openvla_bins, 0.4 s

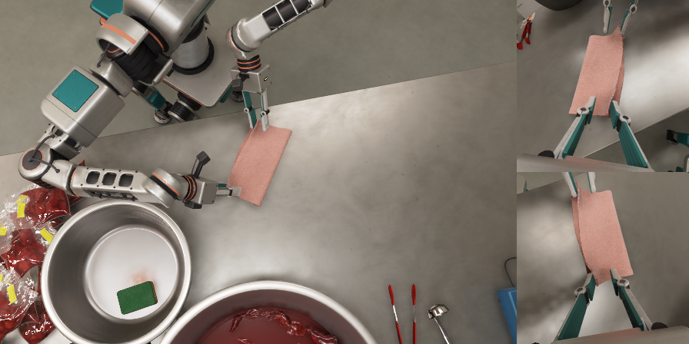R -82 50 1205, 54 5 84, 81 24 -53, 33. L 3 -147 1257, 15 80 59, -81 -24 53, 33. Camera 1219, 0 -25 -97

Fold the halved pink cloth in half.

125 126 126 128 129 128 63 125 126 126 128 129 128 64
